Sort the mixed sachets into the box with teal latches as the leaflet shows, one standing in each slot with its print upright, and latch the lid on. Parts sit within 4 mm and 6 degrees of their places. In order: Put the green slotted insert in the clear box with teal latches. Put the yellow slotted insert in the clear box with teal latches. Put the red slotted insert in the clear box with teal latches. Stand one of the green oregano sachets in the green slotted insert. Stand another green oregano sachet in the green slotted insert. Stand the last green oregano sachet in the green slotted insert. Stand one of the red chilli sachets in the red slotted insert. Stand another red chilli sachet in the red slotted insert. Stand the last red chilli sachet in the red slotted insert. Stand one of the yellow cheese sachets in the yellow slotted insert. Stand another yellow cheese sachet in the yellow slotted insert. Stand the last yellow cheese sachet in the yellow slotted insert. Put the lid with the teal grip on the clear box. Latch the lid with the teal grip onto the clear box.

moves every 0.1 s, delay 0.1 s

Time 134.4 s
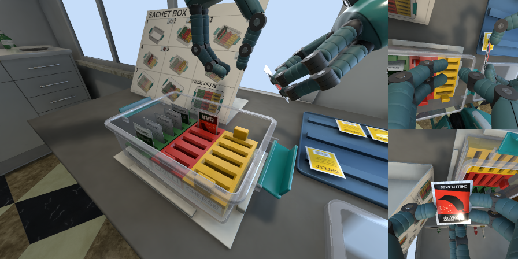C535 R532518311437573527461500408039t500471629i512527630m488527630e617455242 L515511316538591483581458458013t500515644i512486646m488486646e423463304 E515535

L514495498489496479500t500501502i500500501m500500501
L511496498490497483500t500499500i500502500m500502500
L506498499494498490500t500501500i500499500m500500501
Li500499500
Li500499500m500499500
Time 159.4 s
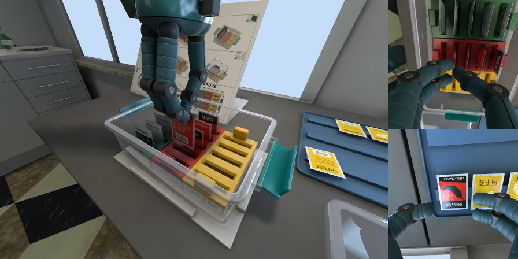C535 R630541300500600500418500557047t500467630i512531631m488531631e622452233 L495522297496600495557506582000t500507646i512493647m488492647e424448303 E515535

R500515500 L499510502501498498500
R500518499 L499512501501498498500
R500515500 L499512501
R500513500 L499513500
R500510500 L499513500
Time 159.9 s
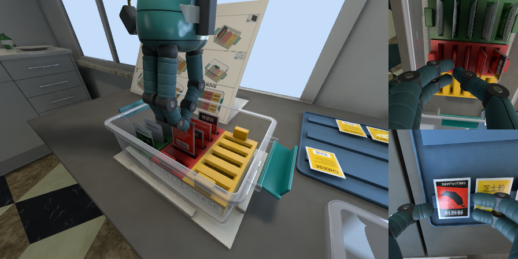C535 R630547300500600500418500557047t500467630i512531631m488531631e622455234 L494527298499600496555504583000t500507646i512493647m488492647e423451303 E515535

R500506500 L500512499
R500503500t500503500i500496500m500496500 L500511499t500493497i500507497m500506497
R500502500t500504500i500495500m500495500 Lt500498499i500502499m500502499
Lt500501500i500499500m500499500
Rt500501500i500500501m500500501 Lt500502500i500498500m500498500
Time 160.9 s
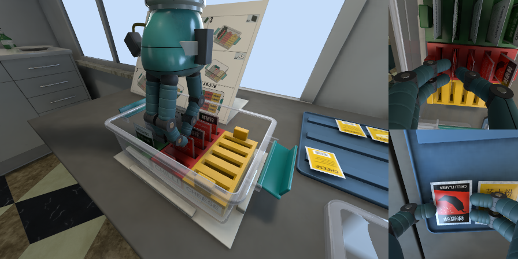C535 R630550301500600500418500557040t500471629i512528630m488528630e622456235 L494533297499600496555504583007t500512646i512489647m488488647e423454304 E515535

R500494500 L500491500
R499487500i500498500m500498500 L500482500500500499500
R495481500501498500500 L502473501501503497500e495482496
R489482500502494501500 L505470503502507495500i500500499
R479486501505490502500 L510476506503514491500
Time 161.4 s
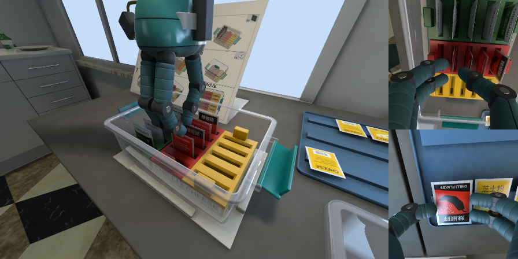C535 R630546300500600501417500556039t500471629i512528630m488528630e622454233 L494527298500600496556503583013t500515646i512485647m488486647e421450303 E515535

R469489504508485502500 L514486509504520487500
R459490504510480503500 L517492510504524484500
R452489505511476504500e503490489 L517492511505524483500
R449487505512474504500 L517492511505524483500
R448486504513474504500 L517492511505524483500
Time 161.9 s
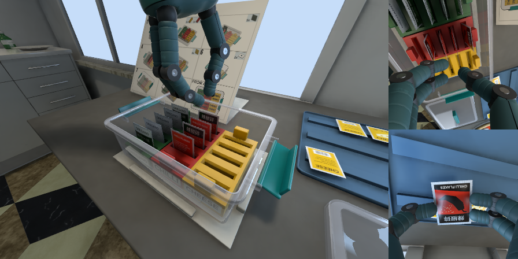C535 R611538302493599515404489527039t500471629i512527630m488528630e624448227 L503517302524597499580481557013t500515646i512486646m488486647e414450301 E515535

R447486505513474504500 L518492512505524483500
R446487505513473504500 L518492512506524483500
R446487506513473504500 L518493512506525483500
R447486506513473504500 L518492512505525483500
R448485506513473504500e496501509 L518492511505524483500
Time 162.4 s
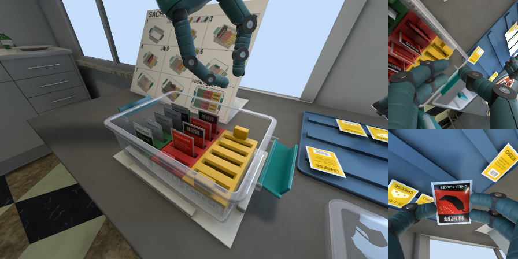C535 R582531305475592530405483475039t500471629i512527630m488528630e625447225 L513512308551586491586451515013t500515646i512486646m488486647e409458301 E515535

R447486506513473505500 L517493511505523483500
R447486507513473505500 L515494509505520486500
R448488507513474504500 L512496508504516489500
R450487507513475504500 L509496506503512492500
R453488505511477504500 L505498504501508494500
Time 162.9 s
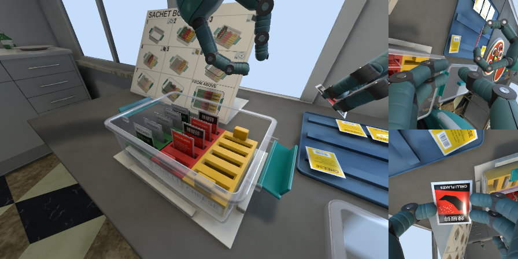C535 R553523309453582533431489429039t500471629i512527630m488528630e622450232 L521508313565571475568430479013t500515646i512486646m488486647e413470302 E515535

R461490504509480503500
R470492504508484503500
R479494503506489502500 L500500500501500500500
R487496501503493501500
R494498501502497501500
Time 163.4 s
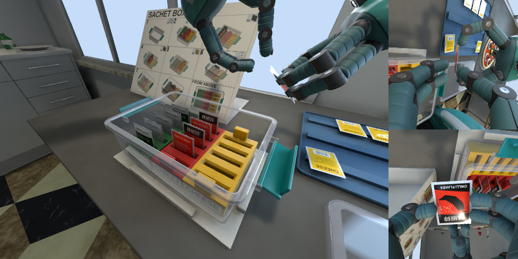C535 R534518310438574527458499409039t500471629i512527630m488528630e618456240 L523508314567568471563427474013t500515646i512486646m488486647e415473302 E515535

L500500500
hold
R500500500
L501501500
L504504498
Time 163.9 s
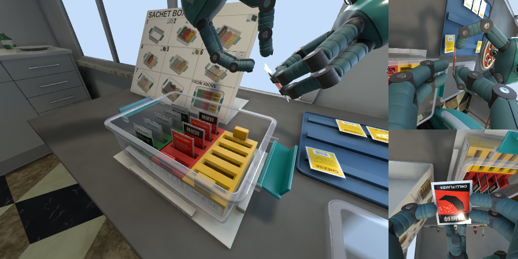C535 R532517311437573527461500408039t500471629i512527630m488528630e618457241 L523508314567568472563427473013t500515646i512486646m488486647e415473302 E515535

L508507497500501500500
L508508497
L507506498500501500500
L505504498
L503503499t500494499i500503500m500504500
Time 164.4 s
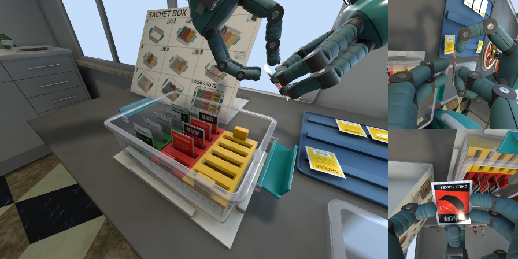C535 R532517311437573527461500408039t500471629i512527630m488528630e618457241 L526511313567568471563427472013t500515646i512486646m488486647e417475303 E515535

L502502499i500504500m500505500
L501501500t500494500m500505500
Lt500495500i500504500m500505500
Lt500501500i500504500m500505500
Li500504501m500505500
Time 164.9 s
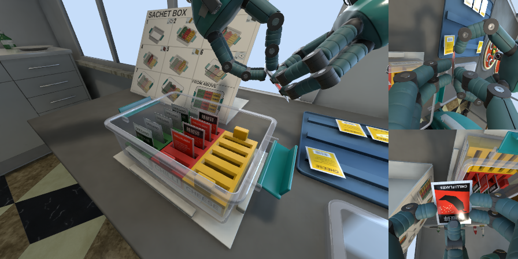C535 R532518311437573527461500408039t500471630i512527630m488527630e618457241 L527511313567568471563427472002t500509646i512490646m488491647e418475303 E515535

Li500504500m500500499
Lt500497499i500500499m500502499
Rt500504499 L501499500t500493497i500502498m500504498
R500499500t500502499i500499500m500499500 Lt500490496i500504497m500507497
Rt500498501i500503501m500503501 L500499500t500490496i500506498m500508497
Rt500495502i500505502m500505502 Lt500492497
Rt500494502i500506502m500506502 Lm500508497
